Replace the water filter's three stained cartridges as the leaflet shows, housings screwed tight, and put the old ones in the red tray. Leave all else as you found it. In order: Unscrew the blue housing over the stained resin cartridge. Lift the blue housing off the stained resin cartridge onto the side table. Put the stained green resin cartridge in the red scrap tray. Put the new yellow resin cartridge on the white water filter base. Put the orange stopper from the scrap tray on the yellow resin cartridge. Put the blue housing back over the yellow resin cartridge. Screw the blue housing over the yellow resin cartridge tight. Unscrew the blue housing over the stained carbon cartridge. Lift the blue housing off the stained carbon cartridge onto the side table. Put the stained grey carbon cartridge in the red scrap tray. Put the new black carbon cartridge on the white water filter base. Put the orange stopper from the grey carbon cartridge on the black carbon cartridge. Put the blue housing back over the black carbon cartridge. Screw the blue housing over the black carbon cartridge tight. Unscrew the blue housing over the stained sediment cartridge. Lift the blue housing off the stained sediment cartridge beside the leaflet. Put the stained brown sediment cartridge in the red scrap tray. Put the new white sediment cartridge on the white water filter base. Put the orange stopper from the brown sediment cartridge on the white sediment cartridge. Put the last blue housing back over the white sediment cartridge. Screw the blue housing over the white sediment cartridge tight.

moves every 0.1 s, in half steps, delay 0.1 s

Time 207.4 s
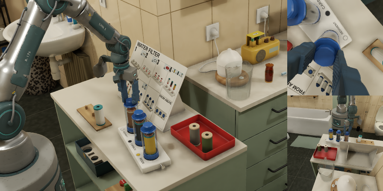C530 R455722623501600500406501535036e409590574

R499496481500374500500
R502496482498374500500
R506494482498376500500
R509494484498376499500
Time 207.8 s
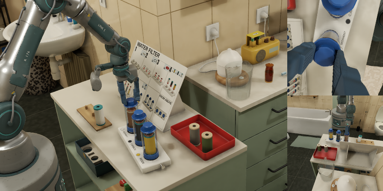C530 R455722619501600500414501450036e409589571

R512494488500376500500
R512496490500376500500
R514496493499374498500
R516496496499374498500
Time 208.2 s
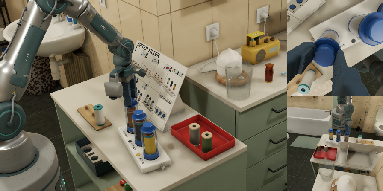C530 R459722617500600501484501401036e410589570

R514496500498386498500
R510496501498408498500
R506496500499440498500
R501496498498472499500
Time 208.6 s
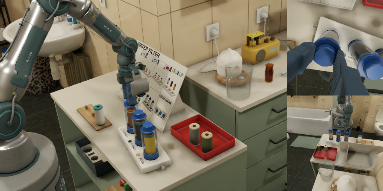C530 R462722617500600501548501412036e412590570

hold
hold
R498496496498500499514
R498496496498500499512
hold
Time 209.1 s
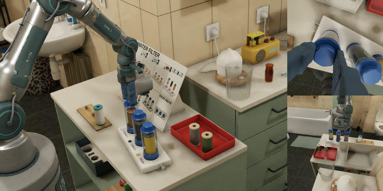C530 R462722617500600500551500414038e412590571

hold
R497498498500506500500
R493500491500536500500
R488500488500570500500
